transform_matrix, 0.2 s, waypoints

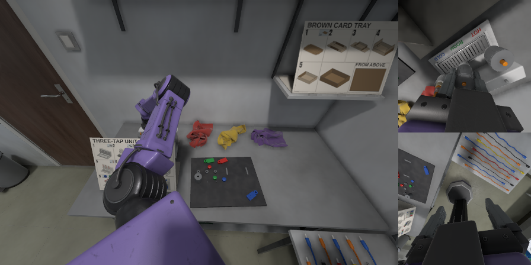R 392 -163 492, 0 0 -100, 0 -100 0, 94. L 238 713 146, 0 0 -100, -14 99 0, 40. Base. Head 53 45. Camera 98 64 783, 42 56 -71, 80 -60 0
right matrix: 1.000 0.002 0.001 0.392 0.002 -1.000 0.002 -0.163 0.001 -0.002 -1.000 0.492; gripper: 0.094
left matrix: -0.990 -0.142 -0.002 0.238 -0.142 0.990 0.003 0.713 0.001 0.003 -1.000 0.146; gripper: 0.040
base: 0.000 0.000 0.000
head: 0.928 0.791

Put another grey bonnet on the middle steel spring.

right matrix: 1.000 0.001 0.001 0.392 0.001 -1.000 0.001 -0.161 0.001 -0.001 -1.000 0.492
left matrix: -0.925 0.379 0.000 0.238 0.379 0.925 0.003 0.713 0.001 0.003 -1.000 0.143; gripper: 0.032
